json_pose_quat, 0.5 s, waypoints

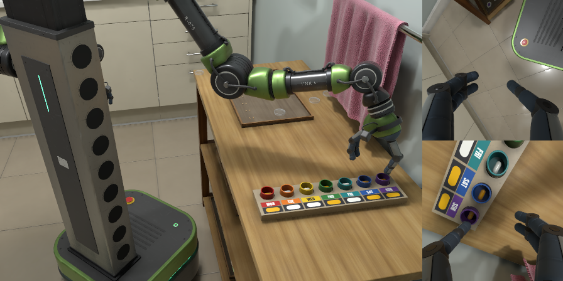R 218 -807 819, 0 5 -100, 17 98 5, 76, tips 0 -47 145, 12 46 147, -12 46 147. L 189 236 687, 34 5 -94, -93 -14 -34, 49, tips 0 34 146, 12 -33 147, -12 -33 147. Base. Camera -733 -982 1482, 67 49 -55, 58 -81 -3
{"right": {"position": [0.218, -0.807, 0.819], "rotation": [0.000, 0.085, 0.996, 0.027], "gripper": 0.076, "thumb": [0.000, -0.047, 0.145], "index": [0.012, 0.046, 0.147], "middle": [-0.012, 0.046, 0.147]}, "left": {"position": [0.189, 0.236, 0.687], "rotation": [0.132, -0.745, 0.644, -0.113], "gripper": 0.049, "thumb": [0.000, 0.034, 0.146], "index": [0.012, -0.033, 0.147], "middle": [-0.012, -0.033, 0.147]}, "base": [0.000, 0.000, 0.000]}

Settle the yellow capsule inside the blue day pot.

{"right": {"position": [0.184, -0.775, 0.819], "thumb": [0.000, -0.047, 0.146], "index": [0.012, 0.046, 0.146], "middle": [-0.012, 0.046, 0.146]}, "left": {"position": [0.188, 0.236, 0.687], "rotation": [0.132, -0.745, 0.644, -0.114]}}
